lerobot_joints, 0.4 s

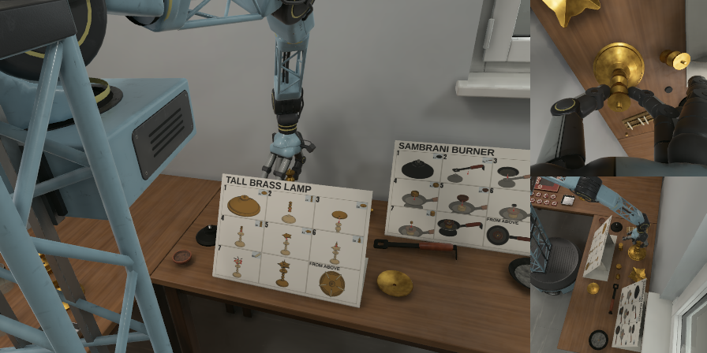R joints 23 89 28 63 -48 39 -132, 833 -116 133, 0 0 -100, -86 50 0, 27, tips 0 -25 176, 30 116 164, 0 25 178, -30 115 165. Torso joints 880. Camera -279 -336 805, 83 23 -50, 22 -97 -7
{"j1.pos": 23.4, "j2.pos": 89.0, "j3.pos": 27.7, "j4.pos": 62.7, "j5.pos": -47.8, "j6.pos": 38.9, "j7.pos": -132.1, "grip.pos": 18, "thumb_x.pos": 0.0, "thumb_y.pos": -25.5, "thumb_z.pos": 175.7, "index_x.pos": 30.3, "index_y.pos": 115.8, "index_z.pos": 164.3, "middle_x.pos": 0.0, "middle_y.pos": 24.5, "middle_z.pos": 177.6, "ring_x.pos": -30.3, "ring_y.pos": 114.8, "ring_z.pos": 164.6, "t1.pos": 880.0}

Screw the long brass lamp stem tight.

{"j1.pos": 21.7, "j2.pos": 88.0, "j3.pos": 24.2, "j4.pos": 63.1, "j5.pos": -43.3, "j6.pos": 37.0, "j7.pos": -115.6, "grip.pos": 8, "thumb_x.pos": 0.0, "thumb_y.pos": -17.6, "thumb_z.pos": 173.3, "index_x.pos": 30.3, "index_y.pos": 102.8, "index_z.pos": 172.5, "middle_x.pos": 0.0, "middle_y.pos": 13.9, "middle_z.pos": 174.2, "ring_x.pos": -30.3, "ring_y.pos": 101.6, "ring_z.pos": 173.1, "t1.pos": 880.0}
